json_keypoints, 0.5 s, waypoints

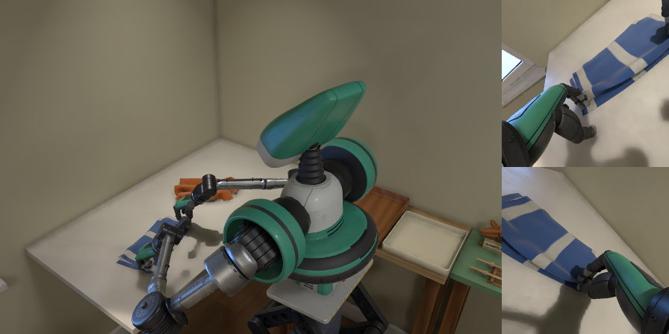R 584 -54 25, 1 0 -100, 97 24 2, 0, tips 16 37 126, 24 52 126, 8 50 127, -10 41 58, -21 41 53. L 499 174 17, -4 -1 -100, -98 -18 4, 41, tips 15 -19 124, 24 -75 126, 6 -75 125, -10 -40 66, -21 -39 60. Base. Camera -424 848 1072, 52 -68 -51, -79 -61 0
{"right": {"points": [581.9, -54.1, 144.7, 573.9, -56.1, 24.5, 593.3, -51.2, 24.8], "thumb": [15.5, 36.9, 125.9], "index": [24.2, 51.7, 126.1], "middle": [7.8, 50.4, 126.9], "ring": [-9.8, 40.8, 57.8], "little": [-21.4, 40.6, 52.6]}, "left": {"points": [503.6, 174.9, 137.0, 468.9, 168.4, 18.4, 528.8, 179.3, 15.9], "thumb": [14.8, -18.8, 124.2], "index": [23.6, -74.8, 125.7], "middle": [6.3, -74.9, 124.9], "ring": [-9.9, -40.3, 65.9], "little": [-21.3, -39.1, 60.0]}, "base": [0.0, 0.0, 0.000]}

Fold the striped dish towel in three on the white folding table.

{"right": {"points": [602.1, -44.6, 171.2, 594.3, -46.4, 51.1, 613.6, -41.5, 51.4], "thumb": [16.5, 54.7, 120.2], "index": [21.9, 43.8, 123.2], "middle": [5.7, 41.0, 122.1], "ring": [-10.7, 42.5, 55.7], "little": [-21.3, 41.1, 51.3]}, "left": {"points": [504.0, 175.2, 135.3, 468.1, 168.6, 16.9, 529.3, 179.8, 14.1], "thumb": [14.9, -18.8, 124.1], "index": [23.7, -76.3, 125.3], "middle": [6.3, -74.8, 125.0], "ring": [-10.3, -40.5, 66.4], "little": [-20.9, -39.4, 59.3]}, "base": [-0.2, 0.0, 0.000]}
